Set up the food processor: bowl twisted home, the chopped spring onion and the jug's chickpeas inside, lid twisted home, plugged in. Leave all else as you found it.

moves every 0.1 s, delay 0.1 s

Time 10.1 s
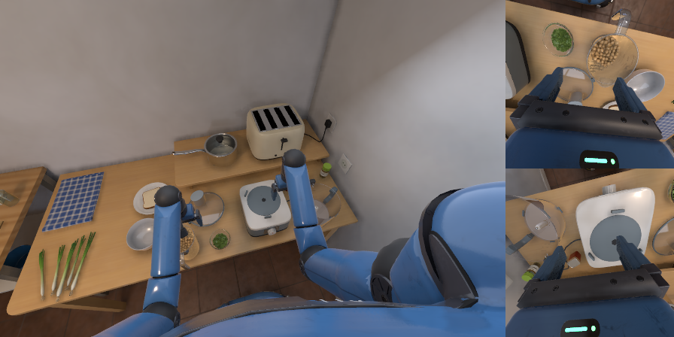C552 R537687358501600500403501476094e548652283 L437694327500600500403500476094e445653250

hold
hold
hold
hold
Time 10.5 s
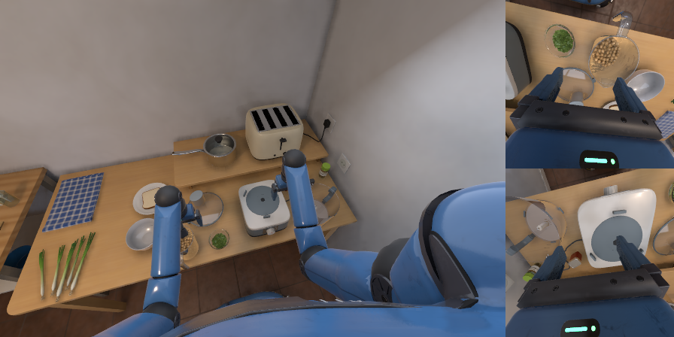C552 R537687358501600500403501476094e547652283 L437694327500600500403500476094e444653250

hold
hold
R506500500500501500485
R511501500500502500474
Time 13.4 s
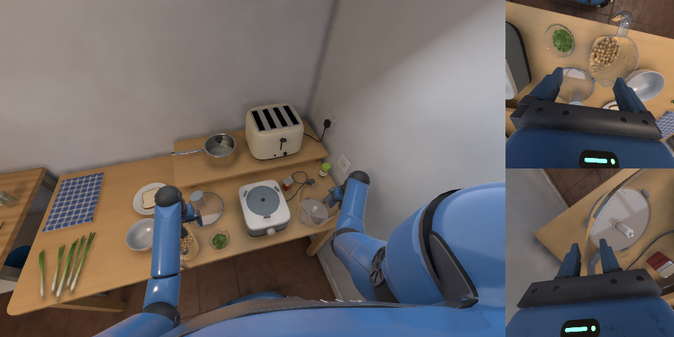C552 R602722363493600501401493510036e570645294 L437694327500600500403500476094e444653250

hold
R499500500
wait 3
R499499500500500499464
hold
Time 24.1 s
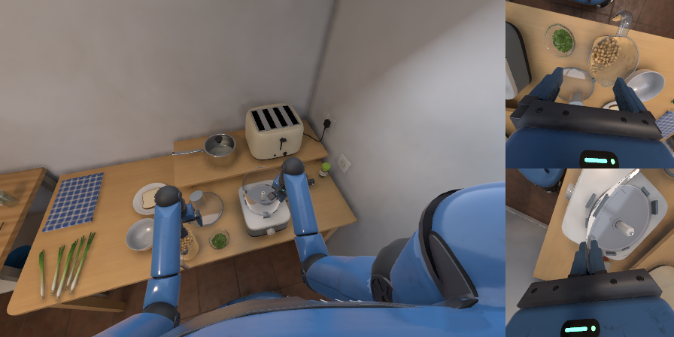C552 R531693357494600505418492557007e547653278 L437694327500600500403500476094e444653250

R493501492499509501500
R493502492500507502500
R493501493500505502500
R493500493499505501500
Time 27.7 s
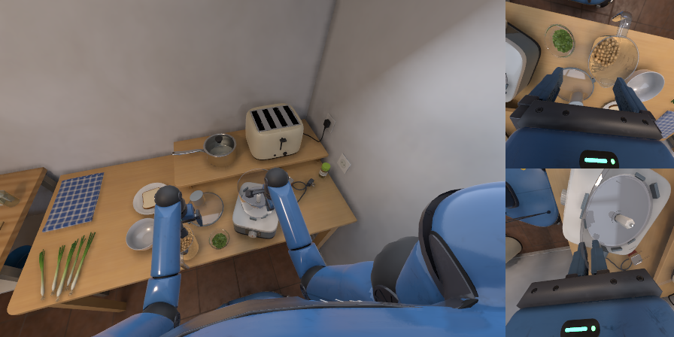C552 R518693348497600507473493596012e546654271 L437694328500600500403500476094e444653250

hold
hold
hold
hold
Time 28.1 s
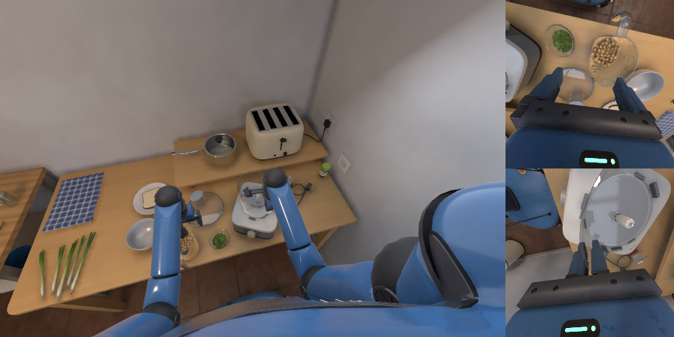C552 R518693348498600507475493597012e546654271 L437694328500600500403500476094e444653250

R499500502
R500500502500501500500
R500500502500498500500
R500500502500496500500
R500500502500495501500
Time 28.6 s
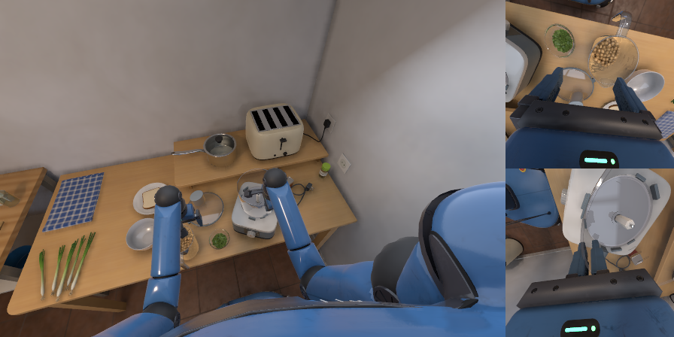C552 R518693347498600507472493596011e546654271 L437694328500600500403500476094e444653250

R501500502500494501500
R501500502500494501500
R500500502500496501500
R500500502500498501500
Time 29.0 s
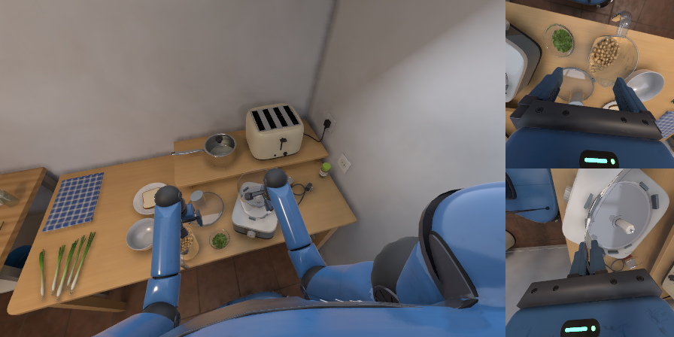C552 R518693347497600507461493592008e546654271 L437694328500600500403500476094e444653250

R501500502500499501500
hold
hold
hold
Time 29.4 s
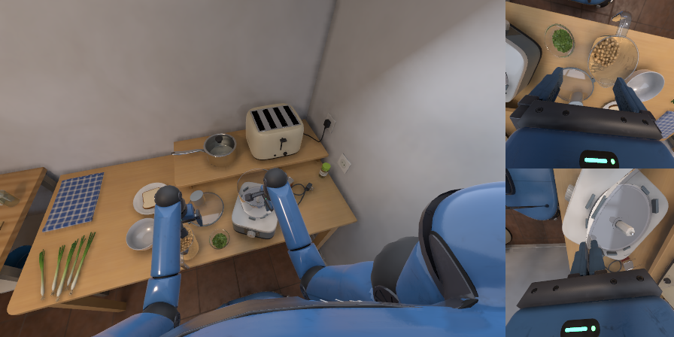C552 R518693347497600507457493590007e546654271 L437694328500600500403500476094e444653250

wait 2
R501499502
hold
R501498502
R501497502
hold
R501496502
hold
R501495502
hold
R501494502
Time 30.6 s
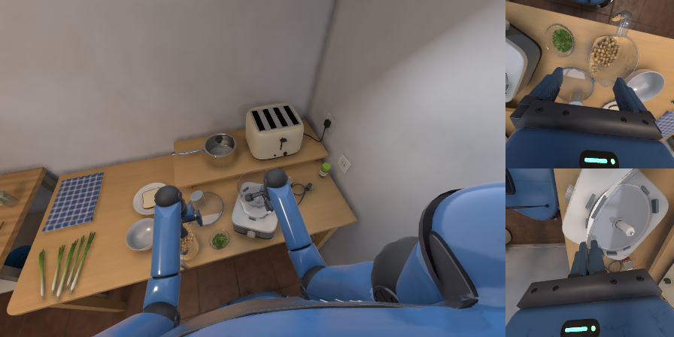C552 R518693347497600506457493590007e546654270 L437694327500600500403500476094e444653250

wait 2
R501493501
hold
R500498499500500501500
R500498500500501501500
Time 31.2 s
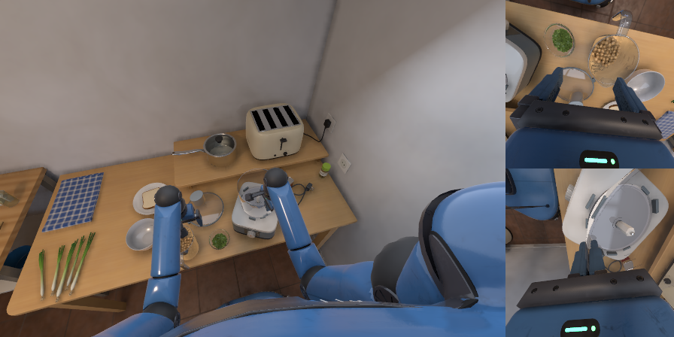C552 R518692347497600506457493590007e546654270 L437694327500600500403500476094e444653249

R501498501500501501500
hold
hold
hold
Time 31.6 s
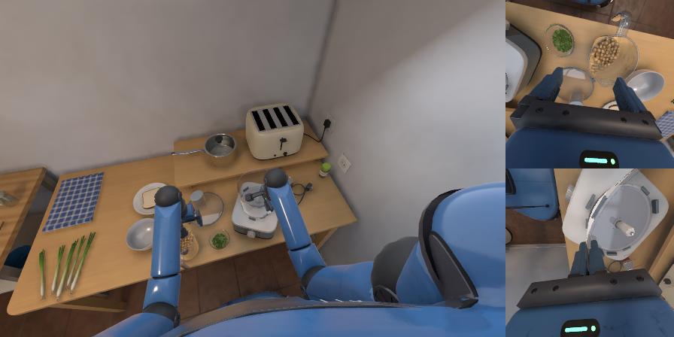C552 R518693347497600506457493590007e546654270 L437694327500600500403500476094e444653250

R501498503 L502501502500500498478
R501498502500502501500 L504503505501500496464
L509506510502500494500
L513508514503500491460
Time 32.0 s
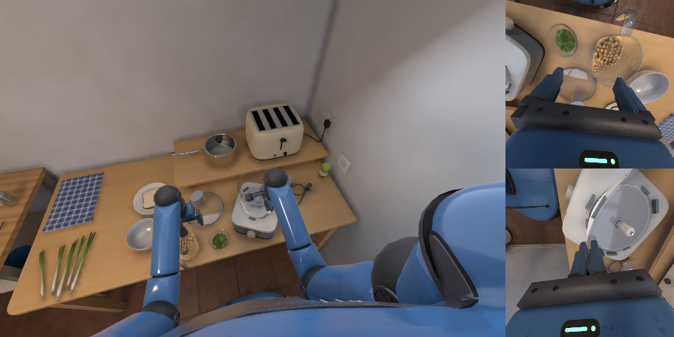C552 R518693347497600506457493590007e546654271 L438695329504600501403504476086e444653251

L516510517503500488465
L518512519504500486465
L518512520504500485500
L517512519504500485479
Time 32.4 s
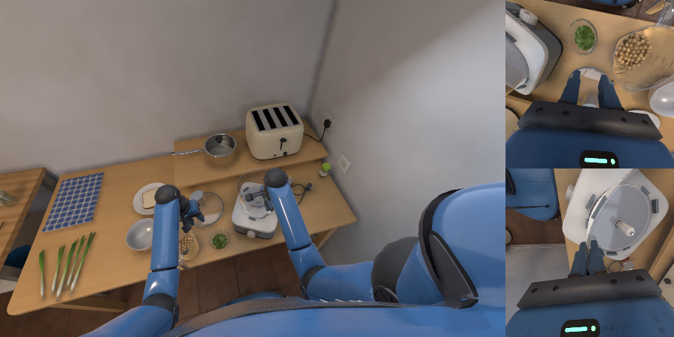C552 R518693347497600506457493590007e546654270 L445700337523597506406524477029e443652254

L517512520504499485500
L518511521504500485485
L519511520505500485500
L518511520505500485500
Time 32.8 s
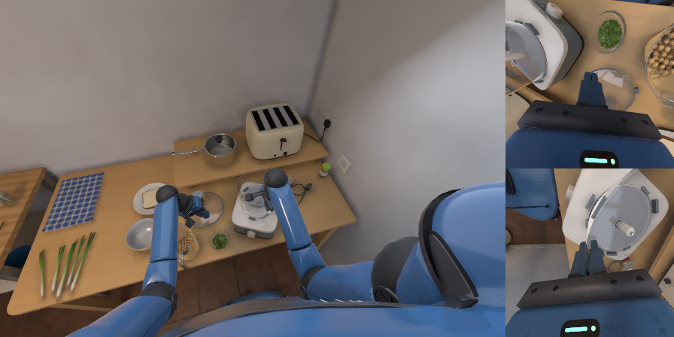C552 R518693347497600506457493590007e546654270 L453705346545589511414546479000e441651260

L518511520504500486500
L519512520504500486500
L521518517504499487500
L522524512503499489500
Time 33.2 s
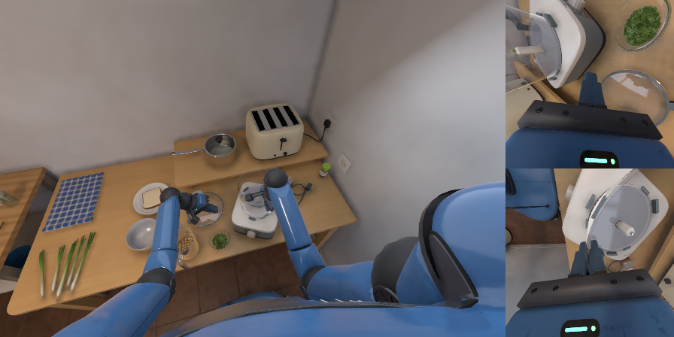C552 R518693347497600506457493590007e546654270 L462711354563576516426565482000e439647268

L522526505502500494500
L518525499
L513519496
L508511497
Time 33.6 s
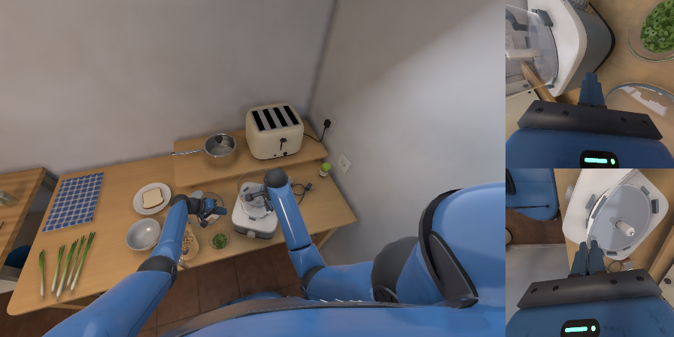C552 R518693347497600506457493590007e546654270 L470722356569571518432571483000e440644275

L504505499
L501502500
hold
L500500500
hold
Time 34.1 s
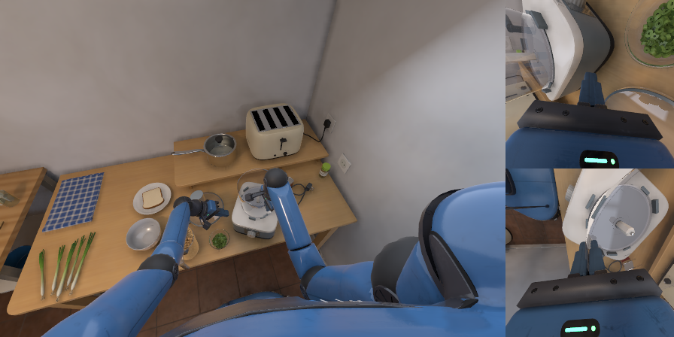C552 R518693347497600506457493590007e546654270 L471724355568571518431571483000e440643276

L502500499
L503500499
L503500500
L503500500
L503500500
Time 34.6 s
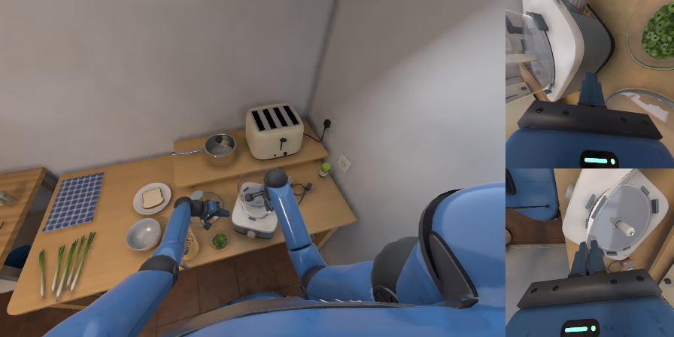C552 R518693347497600506457493590007e546654270 L472724355568571518431571483000e441644275

L503501500
L503501500
L502500499
L502500499
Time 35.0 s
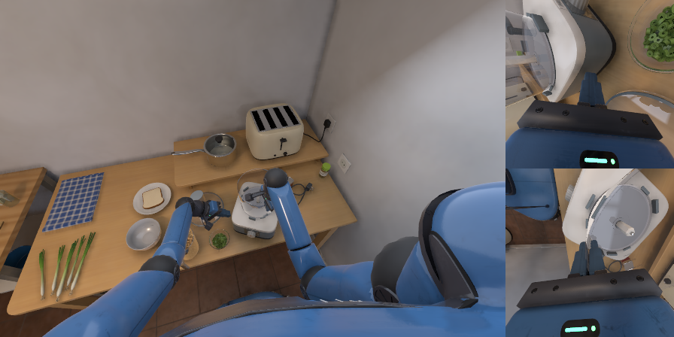C552 R518693347497600506457493590007e546654270 L474725355568571518431571483000e441644275

L502500500
L503500501
hold
L502500500
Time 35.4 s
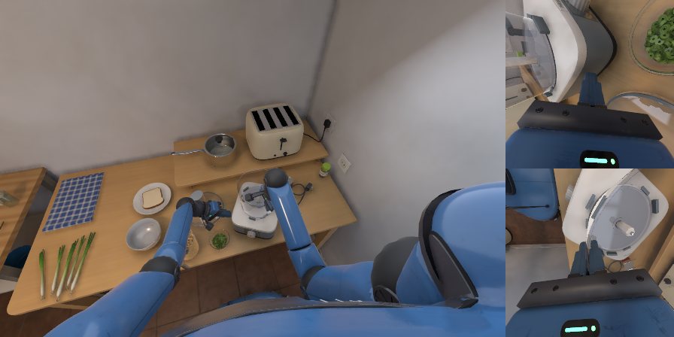C552 R518693347497600506457493590007e546654270 L474725354568571518431571483000e442644275

L503499499
L503500499
L503500500
L503499500
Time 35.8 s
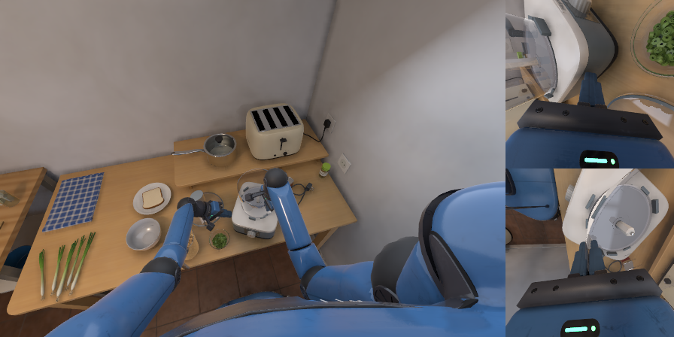C552 R518693347497600506457493590007e546654270 L475725354568571518431571483000e442644274

R500499500500500501500 L500500500
hold
hold
hold
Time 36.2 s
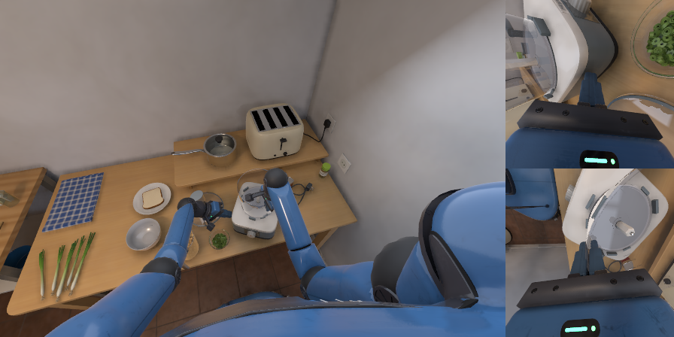C552 R518693347497600506457493590007e546654270 L475725354568571518431571483000e442644274

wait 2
R500499500500501501500 L501499500
R499499500500502501500
R499499499500503501500
R498499499500504501500
R497499498500505501500
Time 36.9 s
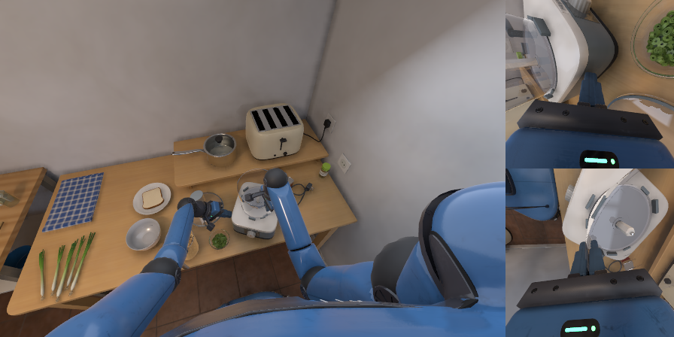C552 R518693347497600506457493590007e546654270 L475725354568571518431570483000e442645274

R496499498500506501500
R496499498500506501500 L501499500
R495499498500506501500
R495499499500505501500
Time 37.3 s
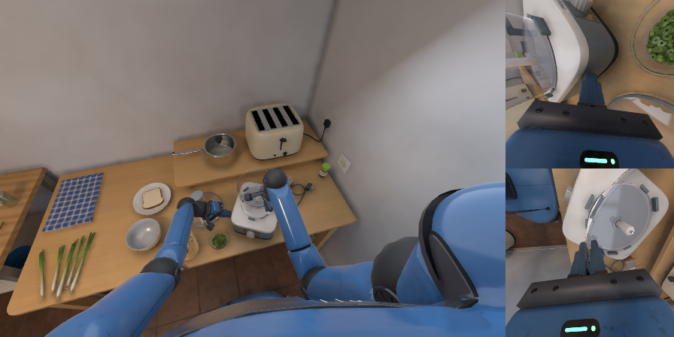C552 R517693346497600507462493592008e546654270 L475725354568571518431570483000e442644274

R495499499500505501500
hold
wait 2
R497498501500502500500
R498498501500501500500
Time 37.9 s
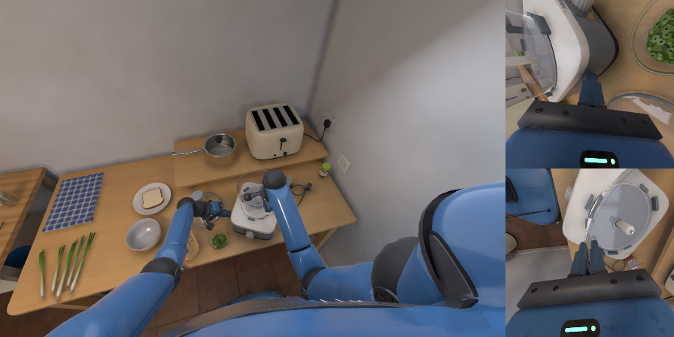C552 R517693346497600507464493593008e546654269 L474725354568571518431570483000e442644274

R500499502500499501500
R501499503500497501500
R503499504500496501500
R504499505500495500500
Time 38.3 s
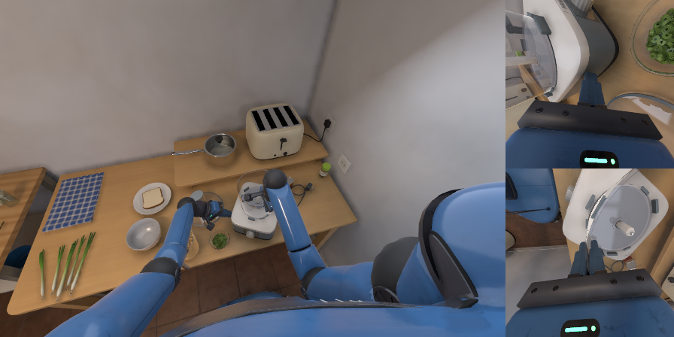C552 R517693346496600506460493592007e547654270 L475725354568571518431570483000e442644274

R504499505500494500500
R504499505500493501500
R504499505500493501500
R504499505500493501500
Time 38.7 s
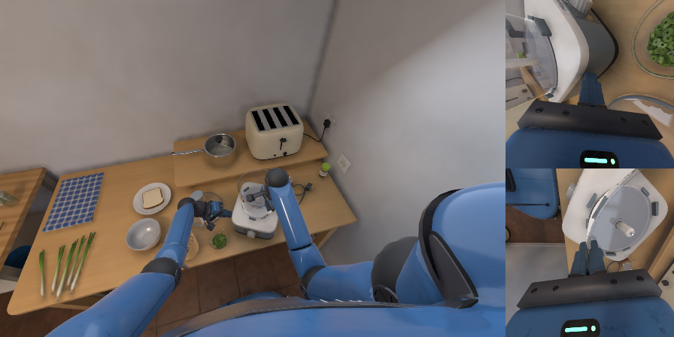C552 R519693347496600506453493588007e546654271 L475724354568571518431571483000e442645274

R504499506500493501500
R504499506500493501500
R504499506500493500500
R503499506500494500500
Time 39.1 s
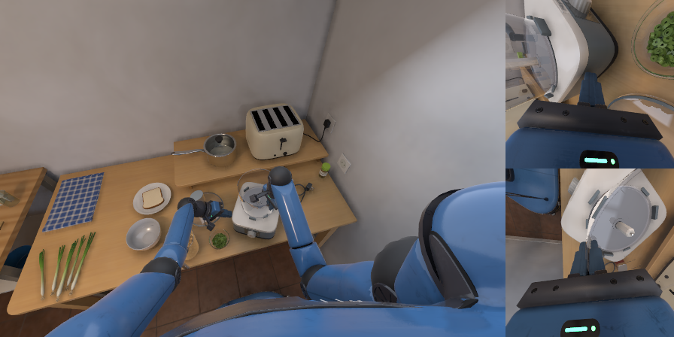C552 R521693349495600506444493583007e546654272 L475724354568571518431571483000e442644275

R502499505500496500500
hold
hold
hold
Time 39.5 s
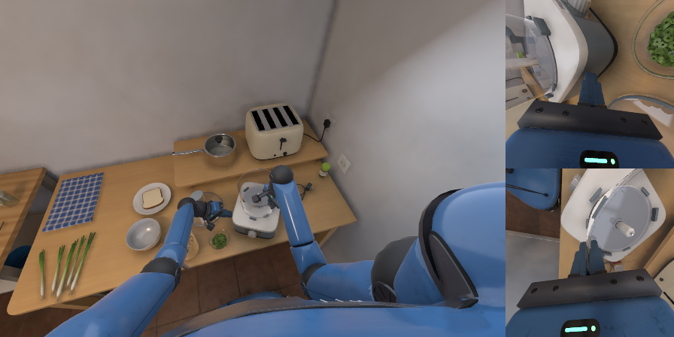C552 R522693350495600505440493579007e546654272 L475724354568571518431571483000e442644274

hold
R499499502 L501500500500499500500
R500499502500499500500 L502500499500498500500
R500499503500498500500 L503501497500498500500
R501498503 L503501496500497499500
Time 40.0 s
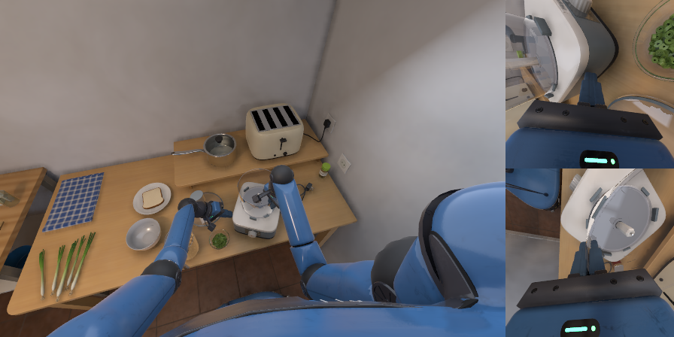C552 R522693349495600505439493579007e546654272 L476724354568571519432571482000e442645273

R501499503500498501500 L504501497500497499500
R501499503500498501500 L506501497500497500500
R501499503500498501500 L507501496499497500500
R501499503500498501500 L508501495499497500500
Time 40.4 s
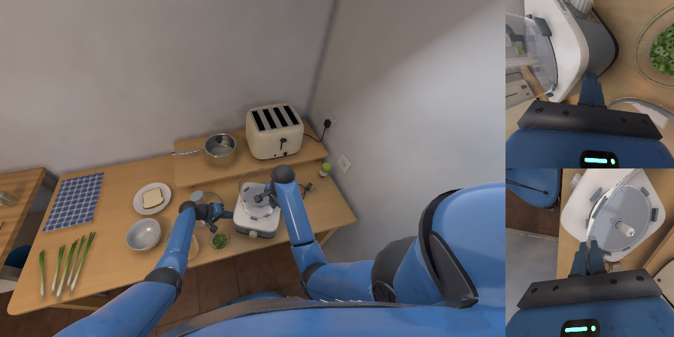C552 R523693350495600505437493577007e547654272 L477724353567571523433571479000e443647269

R501499503500498500500 L508501495500498500500
R501498504500497500500 L508501495500498499500
L507501495499497499500
R499498502500498500500 L507501495499496499500
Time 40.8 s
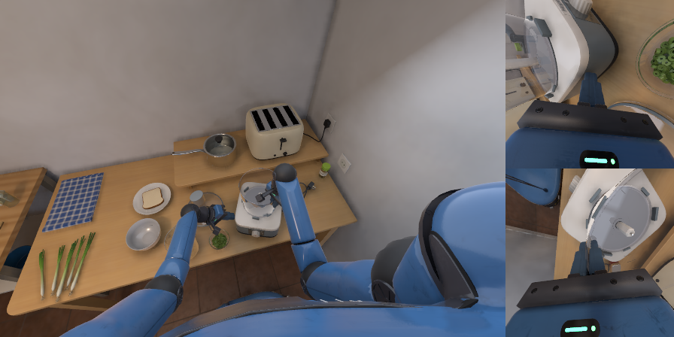C552 R525693351495600505434493575007e546654273 L479724351566571526434571475000e444649264

R499499502501497500500 L507501494500497499500
R500499502501497500500 L508501494500497499500
R500498502500497500500 L508501494499497500500
R501498502500497500500 L509501493499497500500
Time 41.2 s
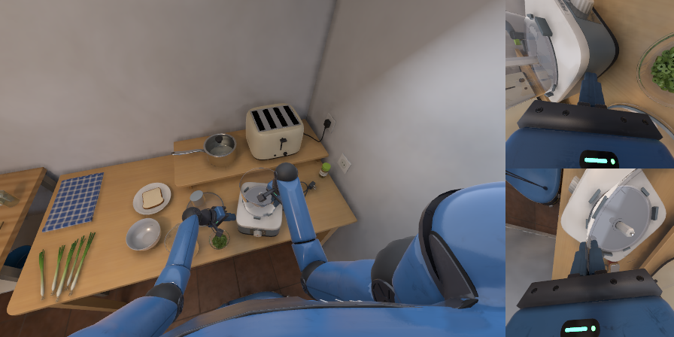C552 R526693352495600505433493574007e547654273 L480724350564571531436571471000e445651260

R501499502500497501500 L509502493499497499500
R501499502500497501500 L509502494499497499500
R500499502500497500500 L508501494499497499500
R500499502500497500500 L509502494500497499500
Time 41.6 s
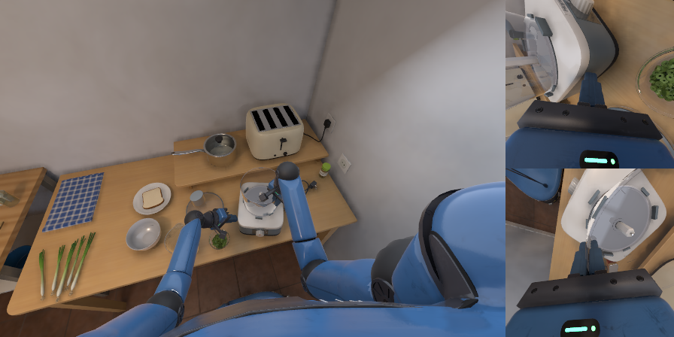C552 R527693353494600505430493571007e547654274 L482724349562571534437571467000e446652255

R500499503500497500500 L510502494500498499500
R500499502500497500500 L509502495499498500500
R500499501500497500500 L509501495499497500500
R500499501500497500500 L509501495499497499500
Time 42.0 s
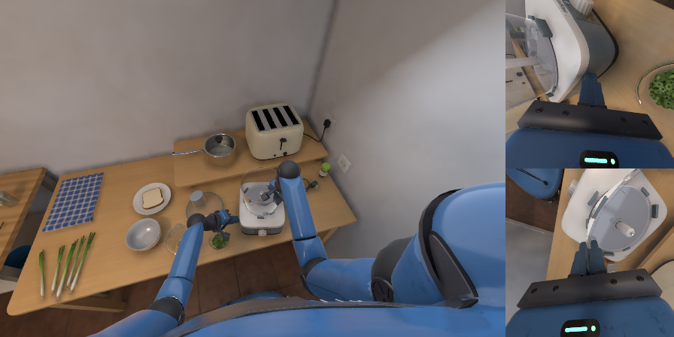C552 R528693354494600504428493569007e547654275 L484724347560571538439571464000e446653252

R500500501501497501500 L509501495499497499500
R500500501501497501500 L510501495500497500500
R501499502500496500500 L510502495500497500500
R501499502500496500500 L511502494499498499500
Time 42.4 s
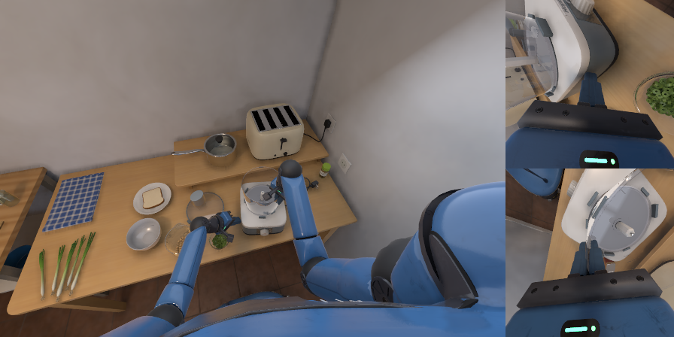C552 R530693355494600504426493567007e548653276 L486724346557571542441571460000e448654248

R500499501 L509502495499497499500
R500499501500497500500 L509502496500497499500
R500499501500497500500 L509501496500498499500
R500499501500497500500 L509501496499498499500
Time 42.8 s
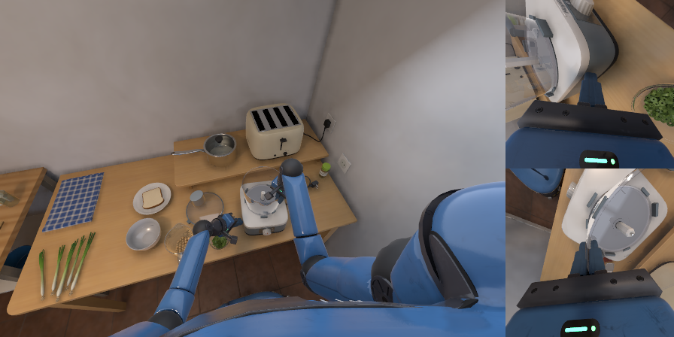C552 R530693356494600504423493564007e547653277 L488724345555570545444571457000e448654245

R500499501500497500500 L509501497499497500500
R500499501500497501500 L509501497500497500500
R500499501500497501500 L508502497
L507502497499499499500
